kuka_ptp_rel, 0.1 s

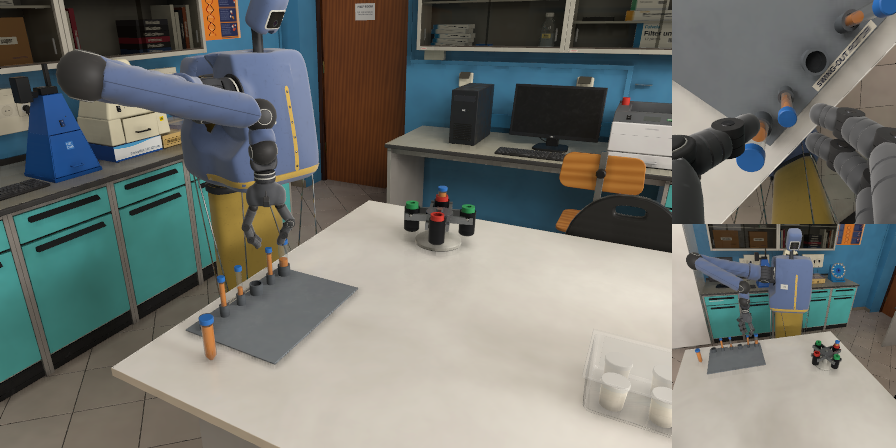R joints 120 57 -125 136 -73 4 -70, 531 -319 1053, -1 0 -100, -58 -81 1, 44, tips 0 -34 176, 15 33 178, -15 33 178. Torso joints 789. Base. Camera 1724 -1063 1666, -71 59 -38, 65 76 -2

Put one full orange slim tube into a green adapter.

PTP_REL {A1 -0.73, A2 0.02, A3 -0.14, A4 -0.16, A5 0.28, A6 -0.77, A7 -0.19}
GRIP(39.8)
SET_thumb({thumb_x 0.0, thumb_y 3.1, thumb_z 0.0})
SET_index({index_x 0.0, index_y -4.1, index_z 0.0})
SET_middle({middle_x 0.0, middle_y -4.9, middle_z -1.0})
